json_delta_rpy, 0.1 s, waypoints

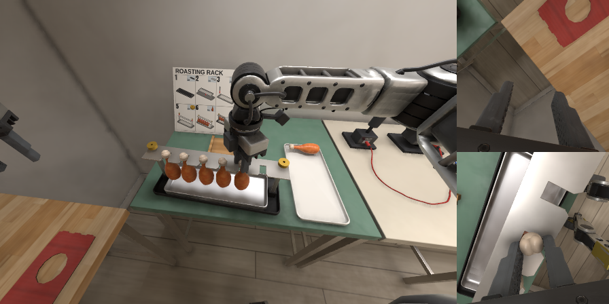R 381 -59 182, 0 0 -100, -91 -40 0, 25. L 367 437 252, 0 0 -100, -46 89 0, 45. Base. Head -4 46. Camera 120 -6 500, 69 -5 -72, -7 -100 0

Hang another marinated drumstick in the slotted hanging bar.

{"right": {"position": {"x": -0.1, "y": 0.1, "z": 0.2}, "grip": 0.36}, "left": {"position": {"x": -0.2, "y": -0.7, "z": -0.1}, "rotation": {"roll": 0.0, "pitch": 0.1, "yaw": 0.7}}, "base": {"forward": 0.0, "left": -0.2, "turn_left": 0.0}, "head": {"pan": 0.6, "tilt": -1.1}}
